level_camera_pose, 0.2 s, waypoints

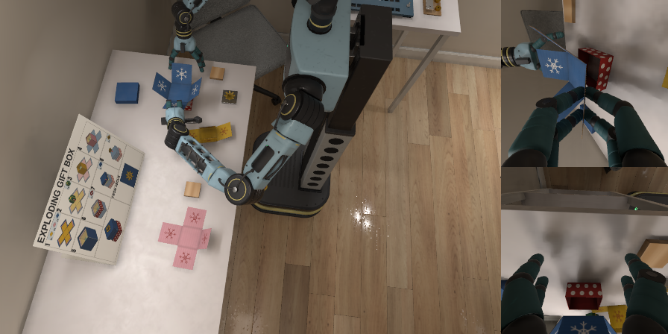R -230 1274 948, -3 95 -32, 100 1 -8, 112, tips 19 -65 131, 19 64 131, -19 64 131, -19 -64 131. L -255 1220 720, -19 54 82, -3 84 -55, 0, tips 19 6 131, 19 -5 131, -19 -7 130, -19 4 131. Base. Camera 2118, 2 93 37, 100 -2 0
R442819487497595468600501492112t500500500i500500500m500500500r500500500 L436805430481554582497584445000t500500500i500500500m500500500r500500500 B500500500

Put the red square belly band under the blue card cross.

Rt500499500 L436810432481554582497583445000t501487493i499523487m499520488r500480489
